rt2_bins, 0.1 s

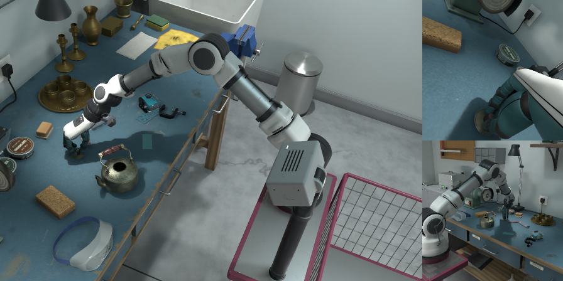R 1000 22 26, 0 0 -100, 71 71 0, 5, tips 15 37 125, 22 59 126, 4 54 125, -13 51 122. Camera 286 998 1242, 19 -70 -69, -92 -36 12

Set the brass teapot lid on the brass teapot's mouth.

0 126 129 138 127 128 130 255 128 128 128 128 128 128 128 128 128 128 128 128
